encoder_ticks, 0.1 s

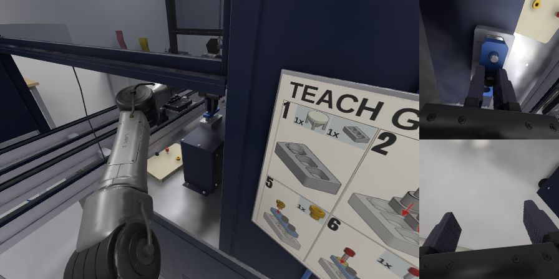R joints 9 36 -62 134 25 -104 71, 221 -130 629, 0 0 -100, 0 100 0, 94. L joints 31 108 -28 59 101 -102 16, 240 817 1064, 0 0 -100, -81 58 0, 17. Torso joints 206. Base. Head 85 33. Camera 168 89 1376, 7 84 -54, 100 -9 0
2153,2456,1347,3569,2336,867,2861,94,2403,3276,1732,2722,3196,891,2228,17,206,0,0,2048,3015,2423

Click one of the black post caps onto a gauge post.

2152,2457,1347,3570,2336,867,2861,94,2406,3276,1728,2724,3197,892,2228,34,206,0,0,2048,3014,2423
